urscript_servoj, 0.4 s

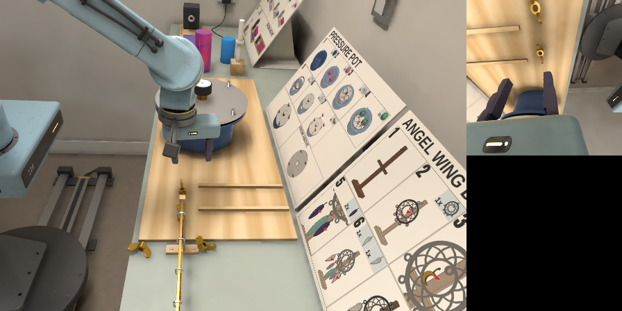R joints 49 40 44 103 -50 61 -106, 537 -169 107, 0 1 -100, -99 -15 0, 55. Torso joints 448. Base. Camera 565 -737 549, 11 79 -60, 99 -8 8
servoj([0.8629, 0.6928, 0.7661, 1.7893, -0.8756, 1.0624, -1.8437])
rq_move(60)
set_torso([0.448])
set_base([0.000, 0.000, 0.0000])

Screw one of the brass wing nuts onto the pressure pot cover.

servoj([0.8372, 0.7543, 0.7208, 1.8236, -0.9139, 0.9590, -1.7592])
set_base([0.000, 0.000, 0.0002])
